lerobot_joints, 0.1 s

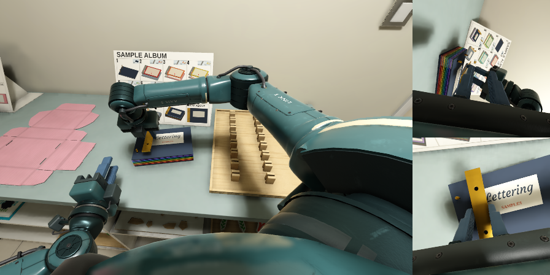R joints 83 26 -90 85 -118 88 -88, 568 -135 79, 31 -19 -93, -52 -85 0, 27. L joints 65 35 -106 121 146 65 -164, 472 5 114, 88 -46 -9, 12 2 99, 26. Torso joints 355. Base. Head -36 44. Camera 96 -48 486, 58 -42 -70, -59 -81 0
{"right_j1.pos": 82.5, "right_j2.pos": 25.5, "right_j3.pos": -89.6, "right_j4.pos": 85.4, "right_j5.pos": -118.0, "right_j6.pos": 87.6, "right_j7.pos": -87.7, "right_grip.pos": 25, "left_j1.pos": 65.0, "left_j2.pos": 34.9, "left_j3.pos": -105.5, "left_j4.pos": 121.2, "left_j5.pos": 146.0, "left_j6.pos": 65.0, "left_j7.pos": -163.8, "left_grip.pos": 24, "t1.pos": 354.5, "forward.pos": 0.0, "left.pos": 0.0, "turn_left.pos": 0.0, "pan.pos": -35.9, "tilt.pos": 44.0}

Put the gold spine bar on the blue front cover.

{"right_j1.pos": 82.4, "right_j2.pos": 22.7, "right_j3.pos": -90.0, "right_j4.pos": 83.2, "right_j5.pos": -118.6, "right_j6.pos": 86.7, "right_j7.pos": -89.0, "right_grip.pos": 17, "left_j1.pos": 65.0, "left_j2.pos": 34.9, "left_j3.pos": -105.5, "left_j4.pos": 121.2, "left_j5.pos": 146.0, "left_j6.pos": 65.0, "left_j7.pos": -163.8, "left_grip.pos": 24, "t1.pos": 354.6, "forward.pos": 0.0, "left.pos": 0.1, "turn_left.pos": 0.0, "pan.pos": -35.9, "tilt.pos": 44.0}
